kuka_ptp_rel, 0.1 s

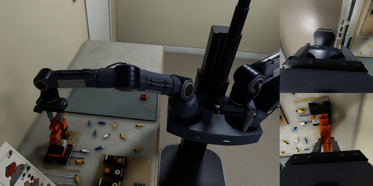R joints 37 46 -71 51 44 84 -87, 278 -730 143, 0 0 -100, 0 -100 0, 31. L joints -42 20 10 100 -16 77 58, 308 -21 264, 0 0 -100, 0 -100 0, 110. Torso joints 481. Base. Camera 945 -304 906, -77 -7 -64, -12 99 4

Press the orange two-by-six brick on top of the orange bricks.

R: PTP_REL {A1 -0.31, A2 0.06, A3 0.01, A4 0.37, A5 -0.04, A6 -0.31, A7 0.06}
R: GRIP(0.1)
